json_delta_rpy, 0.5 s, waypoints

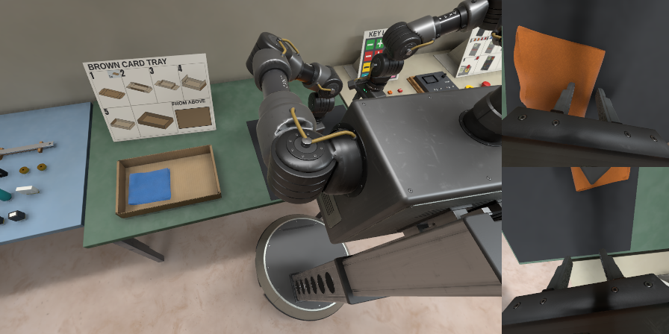R 458 -173 912, 0 0 -100, 98 18 0, 50. L 441 20 796, 3 0 -100, -98 -19 -3, 40. Base. Camera -106 390 1606, 47 -12 -88, -17 -98 4

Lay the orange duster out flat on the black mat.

{"right": {"position": {"x": 0.6, "y": -0.1, "z": -0.2}}, "left": {"position": {"x": 4.7, "y": 1.3, "z": -3.0}, "rotation": {"roll": 0.0, "pitch": 0.1, "yaw": 0.0}, "grip": 0.22}, "base": {"forward": -0.1, "left": 0.0, "turn_left": 0.0}}
